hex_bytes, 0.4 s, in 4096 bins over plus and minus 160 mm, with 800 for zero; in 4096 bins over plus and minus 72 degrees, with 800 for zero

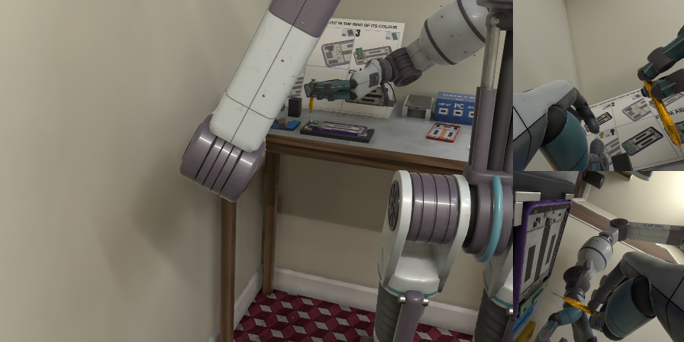R 169 313 1396, -97 14 20, -20 0 -98, 1, tips 22 46 153, 33 66 155, 8 67 155. L 85 350 1492, 44 36 82, 4 91 -42, 3, tips 24 -41 133, 27 -75 135, 9 -54 93. Base. Camera 1254, 1 37 93, 100 -3 0

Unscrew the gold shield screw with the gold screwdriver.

7F380280997D7DC832FFF7EF7F8805800800800800800800800800800800800800F93800800800800800800800800800800800800
